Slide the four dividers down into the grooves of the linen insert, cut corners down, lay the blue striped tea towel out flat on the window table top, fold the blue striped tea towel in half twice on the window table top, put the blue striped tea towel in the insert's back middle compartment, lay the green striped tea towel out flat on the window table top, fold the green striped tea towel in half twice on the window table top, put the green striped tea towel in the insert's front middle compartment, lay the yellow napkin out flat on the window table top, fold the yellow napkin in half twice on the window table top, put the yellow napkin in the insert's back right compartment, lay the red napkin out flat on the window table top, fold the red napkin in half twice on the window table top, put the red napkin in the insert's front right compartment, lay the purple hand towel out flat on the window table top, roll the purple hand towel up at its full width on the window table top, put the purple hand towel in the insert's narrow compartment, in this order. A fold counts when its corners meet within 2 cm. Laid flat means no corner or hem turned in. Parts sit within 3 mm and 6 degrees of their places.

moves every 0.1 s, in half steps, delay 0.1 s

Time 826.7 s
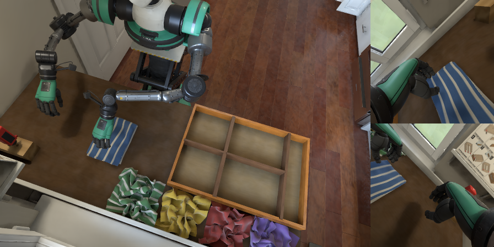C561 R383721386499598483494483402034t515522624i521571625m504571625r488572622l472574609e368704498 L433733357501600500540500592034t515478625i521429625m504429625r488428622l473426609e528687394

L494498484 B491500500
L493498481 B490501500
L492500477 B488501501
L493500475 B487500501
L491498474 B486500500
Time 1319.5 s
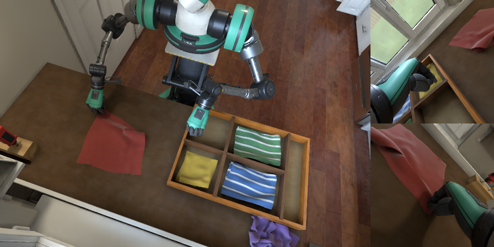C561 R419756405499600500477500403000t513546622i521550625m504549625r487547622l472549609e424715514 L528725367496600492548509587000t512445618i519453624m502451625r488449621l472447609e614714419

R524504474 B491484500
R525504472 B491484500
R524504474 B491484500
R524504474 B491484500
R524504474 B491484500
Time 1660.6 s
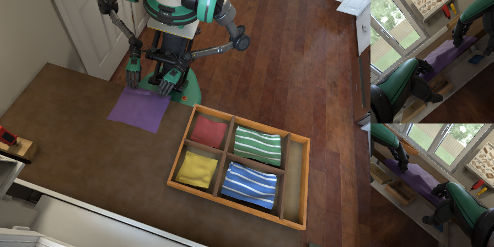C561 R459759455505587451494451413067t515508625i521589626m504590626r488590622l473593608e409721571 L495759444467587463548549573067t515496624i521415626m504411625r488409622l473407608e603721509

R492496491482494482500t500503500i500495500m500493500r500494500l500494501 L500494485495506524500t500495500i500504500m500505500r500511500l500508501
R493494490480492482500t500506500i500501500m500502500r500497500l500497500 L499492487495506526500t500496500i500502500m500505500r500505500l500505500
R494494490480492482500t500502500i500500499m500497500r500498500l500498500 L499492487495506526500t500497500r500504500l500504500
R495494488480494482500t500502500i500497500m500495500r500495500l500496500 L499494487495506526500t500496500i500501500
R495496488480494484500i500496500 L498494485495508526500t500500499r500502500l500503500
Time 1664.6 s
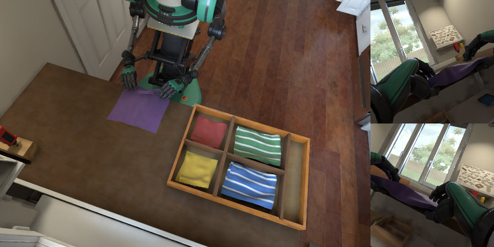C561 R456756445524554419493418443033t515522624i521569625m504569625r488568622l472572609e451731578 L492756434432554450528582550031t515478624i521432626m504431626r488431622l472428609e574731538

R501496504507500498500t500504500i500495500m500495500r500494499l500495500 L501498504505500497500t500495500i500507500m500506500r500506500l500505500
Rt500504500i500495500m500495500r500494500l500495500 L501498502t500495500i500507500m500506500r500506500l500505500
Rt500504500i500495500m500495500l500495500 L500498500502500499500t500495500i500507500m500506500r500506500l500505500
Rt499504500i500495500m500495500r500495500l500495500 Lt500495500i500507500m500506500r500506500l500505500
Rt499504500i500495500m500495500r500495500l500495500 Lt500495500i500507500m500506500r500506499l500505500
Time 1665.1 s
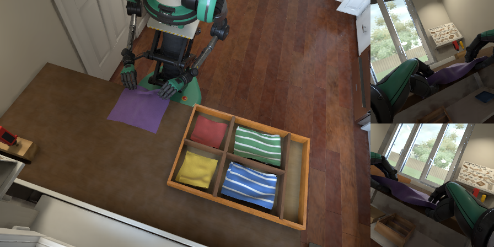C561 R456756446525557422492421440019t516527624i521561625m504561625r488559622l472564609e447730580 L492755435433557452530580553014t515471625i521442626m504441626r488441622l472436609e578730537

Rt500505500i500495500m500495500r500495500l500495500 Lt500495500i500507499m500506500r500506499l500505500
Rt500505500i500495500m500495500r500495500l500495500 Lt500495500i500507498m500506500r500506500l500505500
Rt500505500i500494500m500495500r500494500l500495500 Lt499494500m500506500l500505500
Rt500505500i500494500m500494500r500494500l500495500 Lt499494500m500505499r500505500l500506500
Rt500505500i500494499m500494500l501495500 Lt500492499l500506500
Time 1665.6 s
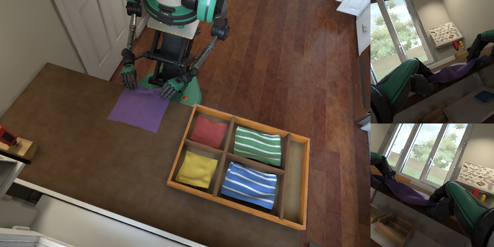C561 R456756446525557422492421440004t515534624i521554626m504553626r487552622l472556609e447730580 L492755435433557452530579553000t515465625i521450625m504450627r488450622l472444609e578730537

Rt500506500i500494498m500494499l501495500 Lt500492498i500504499m500504498l500505500
Lt501487496i499507498m500506498
Rt501509498i500496499 Lt501484494i499510496m500507497
Rt501513496i499495498m501494497 Lt501483494
hold
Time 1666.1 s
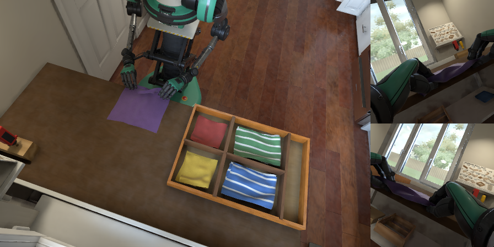C561 R456755446525557421492420440001t515534626i521549625m504551627r487550623l473549609e447730580 L492755435433557452530580553000t515465626i521451625m504451627r487451622l472451609e578730537

hold
hold
L500500500504498499500
L500500500509498498500
L501498498511500497500
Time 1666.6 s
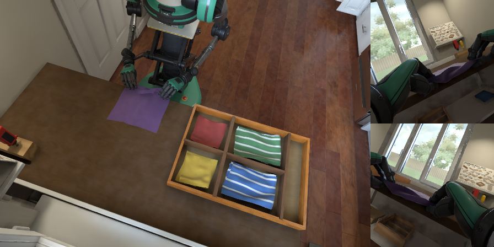C561 R456755446525557421492420440000t515535626i521549625m504551627r487550623l473549609e447730580 L492755435434558453530578554000t515465626i522452625m503451627r487451622l472451609e579729537

L499496496516500496500
L499494496521500493500
L499494496523500494500t501486496i499505498m501504497
L501494496523500494500
L501494498523500492500
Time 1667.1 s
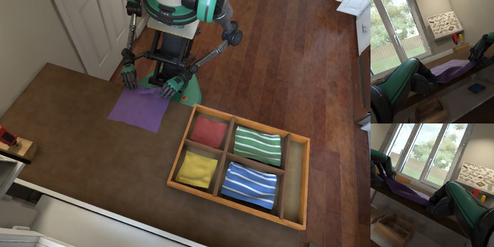C561 R456755446525557421492420440000t515535626i521549625m504551627r487549623l473549609e447730580 L492754435437568463533567566000t515465626i521452625m504451626r487452622l472451609e594726523

L499494498523500492500t500489497i499504499m500504498
Rt501514496i500494498m500493497 L499496496523500492500t500488497
Rt501515496i500493498 L499496496523500494500t500489497
Rt501513496i499494498 L499496496523500492500
Rt501515496i499494498 L499496496523500492500
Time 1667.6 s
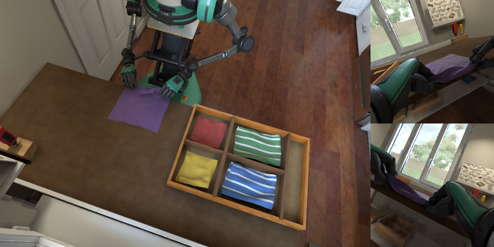C561 R456755446525556421492420440000t515535626i522548625m504551627r487549623l473549609e447730580 L492753434442579479537549579000t515464626i521449626m503451626r487452622l472451609e607716498

Rt501516495i499493497m500492497 L497496495523500492500
L497496495523500494500
Rt501513496i499495498m501493497 L498496493523500494500
Rt502515496i499494498 L499494496523502492500
Rt502516495 L499494496523502492500
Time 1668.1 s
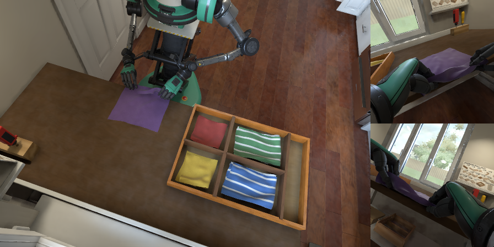C561 R456755446525556421492420440000t514535626i522548625m503551627r487549623l473549609e447730580 L492753434447585494540531586000t515464626i521449626m503451626r488453622l472451609e608711487

Rt502517495i498492497m501492496 L497494495523500494500e497478458
Rt501515495i498494497m500493496 L498496493523500494500t501489497e494482461
Ri499494498 L498496493523500492500
Rt501513496i500494498m500493497 L498496493523500492500i500507498
Rt502514496 L498498493523500492500t501488496m501505498
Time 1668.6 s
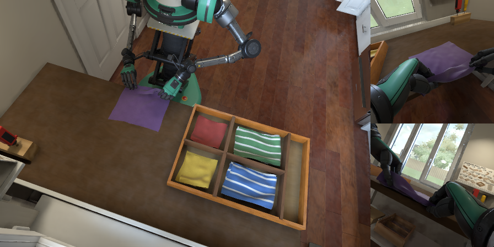C561 R456755446525556421492420440000t514535625i521548625m503551627r487549623l473549609e447730580 L492752433453587512541510591000t515464626i521449626m503451626r488453622l472451609e606707477

Rt502516496 L498498493523500494500
L498498491523500494500
Rt502513496 L498500493523500492500t500486496i499506498r500501499
Rt502514496 L498500493523500492500
L498500493521500491500
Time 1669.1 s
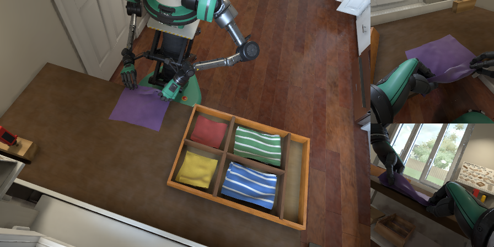C561 R456755446525556421492420440000t514534626i522548625m503551627r487549623l473549609e447730580 L492752432458586530541489590000t515465625i522451625m503451626r488454621l472451609e603706471

L498500493519500493500
L499500496516500494500
L499498498511500497500i498507497
L499498498509500498500t501485495
Li499508497
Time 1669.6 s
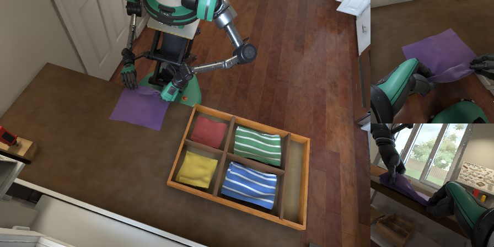C561 R456755446525556421492420440000t514534626i522548625m503551627r487549623l473549609e447730580 L492752431462583542540474588000t515464625i521449626m503451626r488454621l472451609e599706467

hold
hold
hold
L499500498502502499500t500485495m501505497
L497500495505502497500i499509496
L494500492507500496500t500484495
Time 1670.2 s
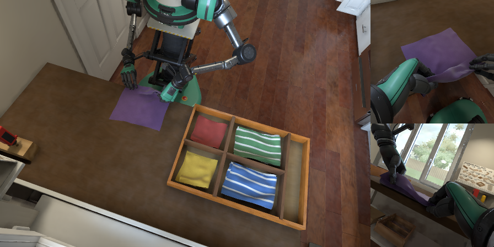C561 R456755446525556421492420440000t514534626i522548625m503551627r487549623l473549609e447730580 L491752431463582544541471587000t516464625i522449626m504451626r488454621l472451609e598707466

L494500492509500496500
L496502493509500496500
L495500495i498510496
L497500497502500499500
hold
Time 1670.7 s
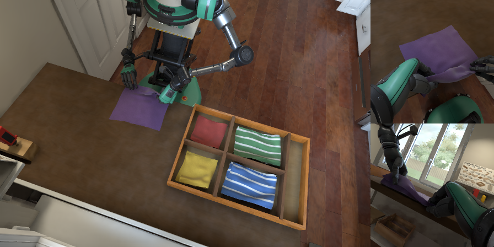C561 R456755446525556421492420440000t514534626i522548625m503551627r487549623l473549609e447730580 L490752430465580549540465585000t516463625i522448626m504450627r488454621l472451609e595708464

L501500498
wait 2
L500500500
hold
Lt500489496i498507498m500502498r500496501l499497501
L501498498498500501500t499505499i499490501m500489500r499485503l496485503
L499496496493500502500t499523500i500473501m500471501r498470503l498469501
L498496493491500504500t499530500i500470500m500467501r499469501l502472500
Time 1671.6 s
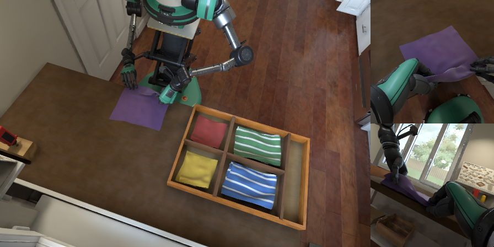C561 R456755446525556421492420440000t514534626i522548625m503551627r487549623l473549609e447730580 L490752429465580548540466585005t515465624i521444627m504444626r487444623l470441612e595708464

L498498493489500503500i500478498m501480499r501478499l502477498
L498500493491500504500t500511499i500487498m500489498r502484498l501486497
L498500493491500504500r502488498l501490497
L498498493488500505500m500497499r501485498l500495498
L497496495490500506500r500488498
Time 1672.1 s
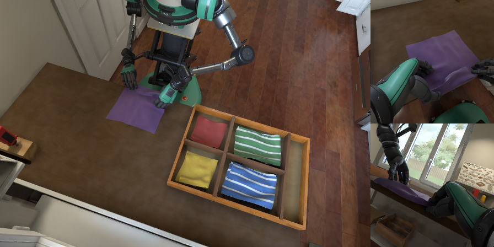C561 R456755446525556421492420440000t514534626i522548625m503551627r487549623l473549609e447730580 L490750427462583540541476588063t515492624i521414626m504414625r489414621l473411609e596707465

L497496495493500502500r499498500l500501500
L499498498496500501500r499505501
L498500499r499506502
hold
hold
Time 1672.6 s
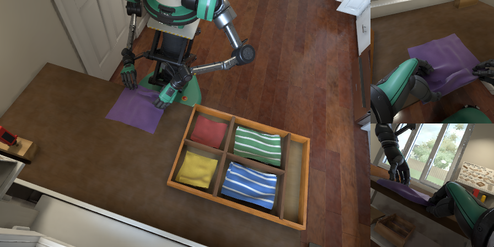C561 R456755446525556421492420440000t514534626i522548625m503551627r487549623l473549609e447730580 L489750426461585536541481589064t515493624i522413626m504414625r488412621l473411609e597707465

Lr500501500
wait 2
L501492502489502495500
L501486504478504490500
L501482504471504485500
L501482502473504486500
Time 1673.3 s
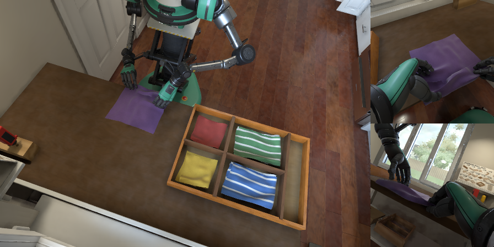C561 R456755446525556421492420440000t514534626i522547625m503551627r487549623l473549609e447730580 L490748426465589528542488590064t515493624i521413626m504414625r488413622l473411609e597707465

L499488502482504491500
hold
hold
hold
L501500502495500496500t500494500i500504499m500505500r500506500l500507500
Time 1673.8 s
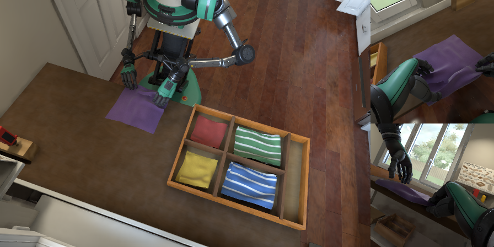C561 R456755446525556421492420440000t514534626i522547625m503551627r487549623l473549609e447730580 L490746426471594519543495590064t515493624i521413626m504414625r488413622l473411609e597707465

L502500507488498492500t500488500i500509499m500511500r500511500l500512500
L501500511480498488500t500488500i500512500m500512500r500512500l499512500
L501500513475500487500t500489500i500512500m500512500r500511500l499505500
L500502515471500485500t500499500i499501500m500499500r500505500l500503500e492508500
L500502515471500485500t500494499i499503500m500501500r500504500l500504500e489510501
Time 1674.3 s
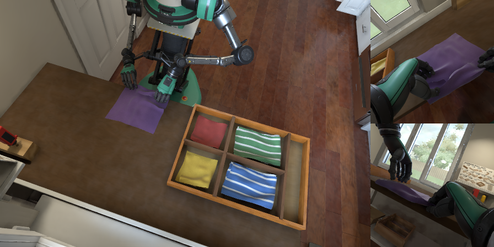C561 R456755446525556421492420440000t514534626i522547625m503551627r487549623l473549609e447730580 L491747428479598504543506590036t515479624i521428625m504428625r488428622l472424609e596708465

L501504513471498484500t500498500i500504500m500503500e486514504
L502508515473498484500t500497500i500505500e486518506
L504518514480500490500t500498500i500501500m500501500
L505526512491500495500t500499500i500501500m500501500
L505524505t500498500i500502500
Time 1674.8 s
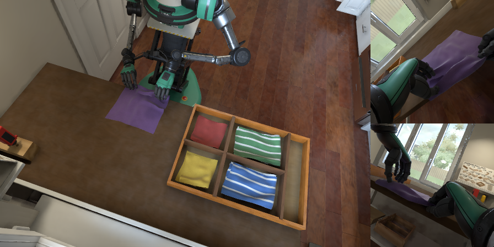C561 R456755446525556421492420440000t514534626i522547625m503551627r487549623l473549609e447730580 L492749431490598482544520588030t515475624i521430625m504430625r488430622l472428609e593712467

L501518504t500501500i500499500m499500500l500501500
Lt500501500i500499500m500501500l500501500
L500502500t500501500m501500500l501500500
Lm501500500l500499500
hold
hold
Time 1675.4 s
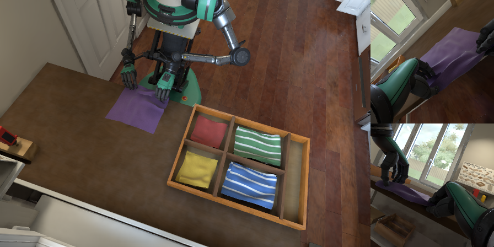C561 R456755446525556421492420440000t514534626i522547625m503551627r487549623l473549609e447730580 L492752432491598482543520588030t515476624i521430625m505431625r488430622l473428609e594713468

Lt500498500i500502500m499503500r500503500l500503500
Lt500496500i500505500m499505500r500505500l500505500
Lm500505500r500505500l500505500
Lt500496500i500505500m500505500r500505500l500505500
Lt500497500i500505500m500505500r500505500l500505500
Lt500497500i500505500m500505500r500505500l500505500
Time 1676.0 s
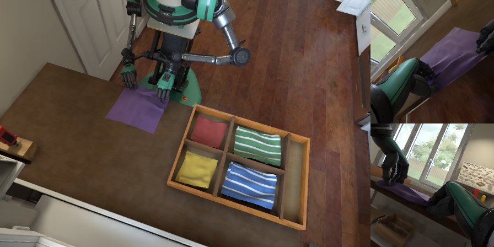C561 R456755446525556421492420440000t514534626i522547625m503551627r487549623l473549609e447730580 L492752432491598482543520588019t515471624i521436625m504437625r488437622l473434609e594713468

Lt500496500i500505500m500505500r500505500l500505500
Lt500496500i500505500m500505500r500505500l500505500
Lt500496500i500505500m500505500r500505500l500505500
Lt500496500i500505500m500505500r500505500l500505500
Lt500496500i500506500m500505500r500505500l500505500
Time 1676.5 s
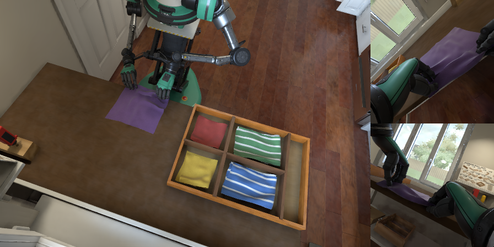C561 R456755446525556421492420440000t514534626i522547625m503551627r487549623l473549609e447730580 L492752432491598482543520588006t515466624i521444626m504445625r488445622l473443609e594713468

Lt500496500i500506500m500505500r500505500l500505500
Lt500496500i500506499m500506500r500505500l500505500
Lt500495500i500505498l500505500
Lt500496499i500503499m500502499l500503500
Lt500492498i499506498m501504498
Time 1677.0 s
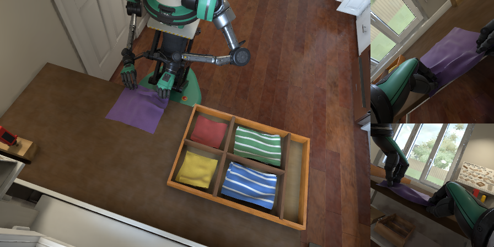C561 R456755446525556421492420440000t514534626i522547625m503551627r487549623l473549609e447730580 L492752432491598482543520588000t515464626i521449626m503450627r488452622l472450609e594713468

Lt501487496i499508497m501505497r500501500
Lt501484495i499510496
hold
hold
Lm500506497
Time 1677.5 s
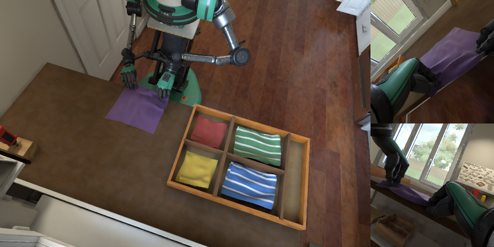C561 R456755446525556421492420440000t514534626i522547625m503551627r487549623l473549609e447730580 L492752432491598482543520588000t515464625i522450626m504450627r488453622l473451609e594713468

hold
hold
hold
hold
hold
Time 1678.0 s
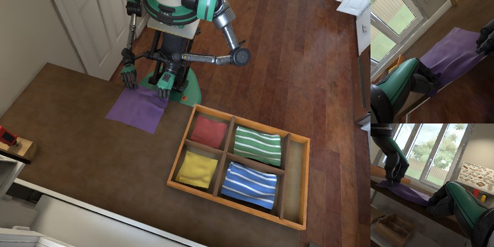C561 R456755446525556421492420440000t514534626i522547625m503551627r487549623l473549609e447730580 L492752432491598482543520588000t515464625i522450625m503450626r488453622l473451609e594713468

hold
hold
hold
hold
hold
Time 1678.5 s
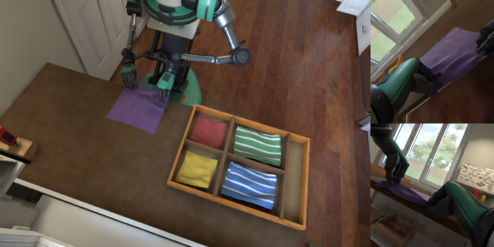C561 R456755446525556421492420440000t514534626i522547625m503551627r487549623l473549609e447730580 L492752432491598482543520588000t515464625i522450625m503450626r488453622l473451609e594713468

hold
hold
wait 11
L499496502
L499494502498500499500
L499490504
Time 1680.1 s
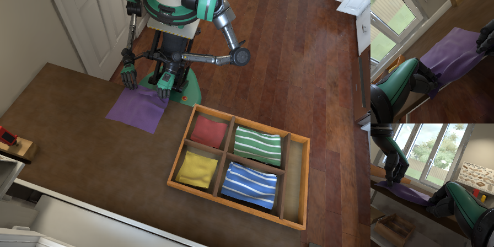C561 R456755446525556421492420440000t514534626i522547625m503551627r487549623l473549609e447730580 L492752432491598482543520588000t515464625i522450625m503451626r488453622l473451609e594713468

L500486506
L500482506
L502482507
L502482509
L503482511
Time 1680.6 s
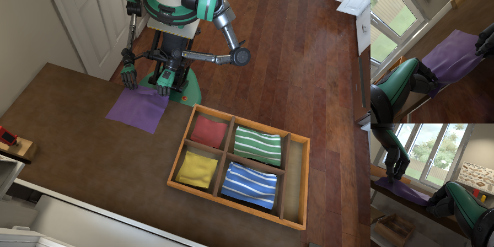C561 R456755446525556421492420440000t514534626i522547625m503551627r487549623l473549609e447730580 L493748434491598481543521588000t515464625i522450625m503451626r488453622l473451609e594712468

L502486513
L504488516
L506490516
L506488516
L504490516
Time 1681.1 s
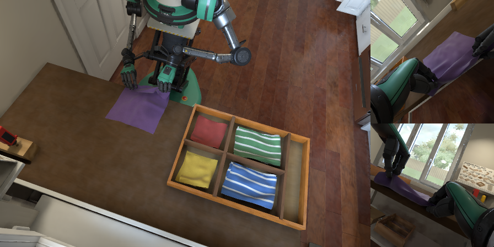C561 R456755446525556421492420440000t514534626i522548625m503551627r487549623l473549609e447730580 L494745437491598481543521588000t515464625i522450626m503451626r488453622l473451609e595712468

L502492513
L502496509500502500500
L503496505
hold
hold
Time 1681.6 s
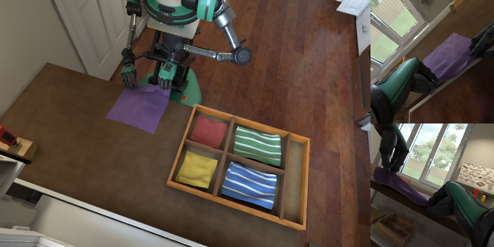C561 R456755446525556421492420440000t514534626i522548625m503551627r487549623l473549609e447730580 L494743440491598481544521587000t515463625i522450626m503451626r488453622l473451609e595712469

hold
L500500500
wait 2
L501500498502500499500
L501500496507500498500
L500500494509500496500
L498500491514500496500
L498500491516500494500e488492482
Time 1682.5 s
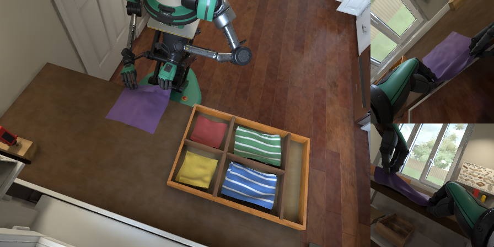C561 R456755446525556421492420440000t514534626i522548625m503551627r487549623l473549609e447730580 L494743440492599485544517588000t515463625i522449626m503451626r488453622l473451609e595712468

L497500489518500495500
L497500489518500495500
L497502489520500495500
L497502489520500495500
L495502488520500495500
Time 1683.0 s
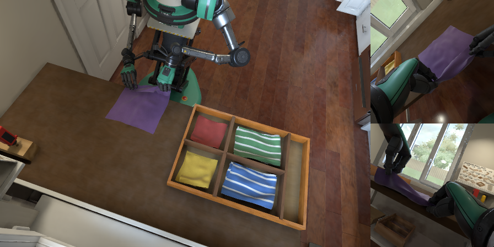C561 R456755446525556421492420440000t514534626i522548625m503551627r487549623l473549609e447730580 L494744437497600501545501589000t515463625i522449626m503451626r488453622l473451609e591710464

L496504484518500495500
L497506482518498495500
L495508482518498497500
L495508482517498499500
L495512482515500500500
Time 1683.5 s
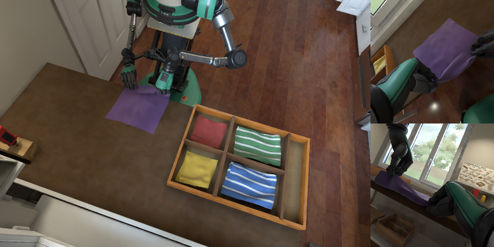C561 R456755446525556421492420440000t514534626i522548625m503551627r487549623l473549609e447730580 L493745434501598519543482588000t515463625i522449626m503451626r488453622l473451609e586711460

L495512482513500499500
L494512484511500499500
L494512484508498500500
L496512484506498500500
L498512487506500500500
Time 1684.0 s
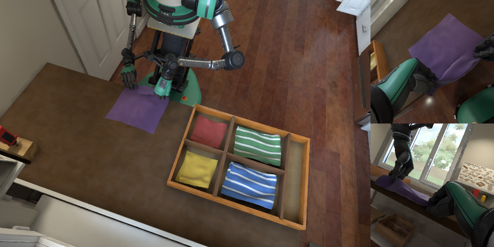C561 R456755446525556421492420440000t514534626i522547625m503551627r487549623l473549609e447730580 L492748430501596528543474586000t515463625i522449626m503451626r488453622l473451609e583711459

L497512489504500501500
L496510491504498501500
L498508493
L499506496502500499500
hold
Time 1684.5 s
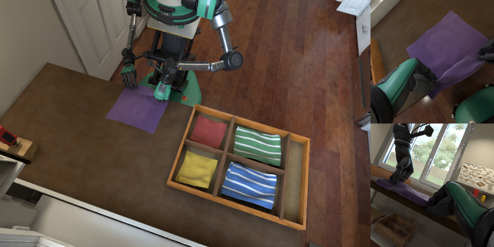C561 R456755446525556421492420440000t514534626i522547625m503551627r487549623l473549609e447730580 L491751428501595532542470586000t515463625i522449626m503451626r488453622l473451609e582712459

hold
hold
L501500498
hold
L500500494
L498502491
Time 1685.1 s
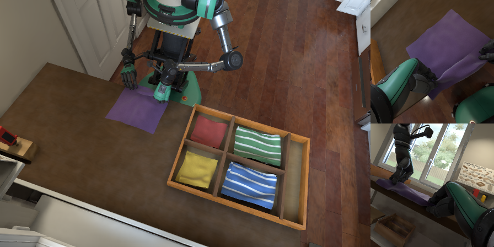C561 R456755446525556421492420440000t514534626i522547625m503551627r487549623l473549609e447730580 L491751427501594533542470585000t515463625i522449626m503451626r488453622l473451609e581712459

L498502487501500502500
L497502489
L496502491
hold
L499500498
